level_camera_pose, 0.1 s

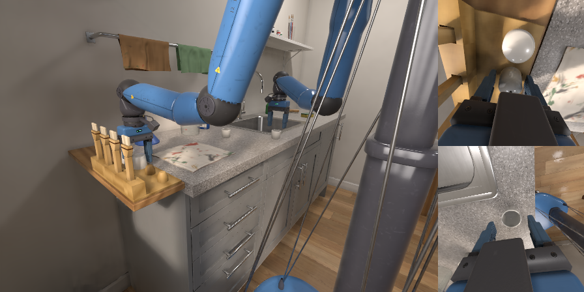R 302 215 1042, 0 100 0, 75 0 -66, 70. L -266 260 638, 0 100 0, 66 0 75, 62. Base. Camera 1199, 0 31 95, 100 -1 0
R575554510500600500575500434070 L434565409500600500566500575062 B500500500

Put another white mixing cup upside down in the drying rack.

R575555510 L434564409
